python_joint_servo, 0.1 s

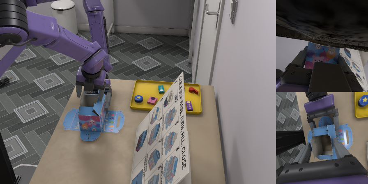R joints 124 8 42 103 -20 -48 151, 414 12 121, -17 25 -95, 98 4 -17, 70. L joints 98 34 28 103 67 -46 27, 419 44 38, 4 -94 -34, 100 4 0, 83. Torso joints 770. Base. Camera 706 -917 837, -10 80 -59, 99 12 0
right.servo_j([2.166, 0.141, 0.740, 1.789, -0.351, -0.842, 2.636])
right.gripper.move(0.070)
left.servo_j([1.706, 0.585, 0.495, 1.789, 1.168, -0.805, 0.475])
left.gripper.move(0.083)
torso.move(0.770)
base.move(0.000, 0.000, 0.000)

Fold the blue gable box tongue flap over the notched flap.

right.servo_j([2.149, 0.147, 0.739, 1.790, -0.348, -0.838, 2.625])
right.gripper.move(0.066)
left.gripper.move(0.082)
